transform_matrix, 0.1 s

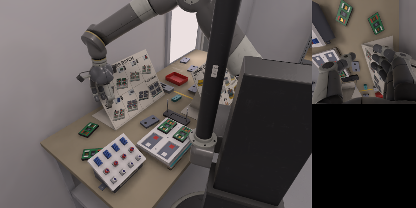R 104 610 192, 0 0 -100, 62 78 0, 47, tips 0 -36 176, 30 34 178, 0 34 178, -30 34 178. Base. Camera -575 146 739, 77 26 -59, 32 -95 0
matrix: -0.784 0.621 0.004 0.104 0.621 0.784 -0.001 0.610 -0.004 0.002 -1.000 0.192; gripper: 0.047; thumb: 0.000 -0.036 0.176; index: 0.030 0.034 0.178; middle: 0.000 0.034 0.178; ring: -0.030 0.034 0.178
base: 0.000 0.000 0.000

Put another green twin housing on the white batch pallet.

matrix: -0.892 0.452 0.005 0.072 0.452 0.892 -0.001 0.637 -0.004 0.001 -1.000 0.182
